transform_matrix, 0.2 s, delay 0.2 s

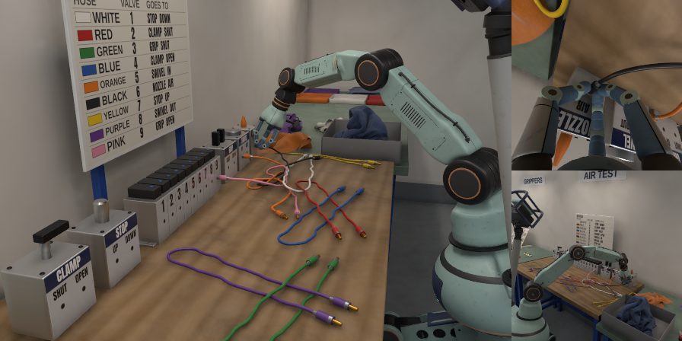R 624 -319 53, 45 3 -89, -5 100 0, 5, tips 0 -18 146, 7 5 147, -3 4 146. Base. Camera 179 1203 461, 28 -91 -30, -96 -29 -1
matrix: -0.892 -0.055 0.449 0.624 -0.047 0.999 0.028 -0.319 -0.450 0.004 -0.893 0.053; gripper: 0.005; thumb: 0.000 -0.018 0.146; index: 0.007 0.005 0.147; middle: -0.003 0.004 0.146
base: 0.000 0.000 0.000

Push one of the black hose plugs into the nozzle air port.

matrix: -0.888 -0.059 0.456 0.637 -0.052 0.998 0.028 -0.318 -0.457 0.001 -0.889 0.052; gripper: 0.017; thumb: 0.000 0.003 0.135; index: -0.021 -0.012 0.124; middle: 0.020 -0.011 0.126
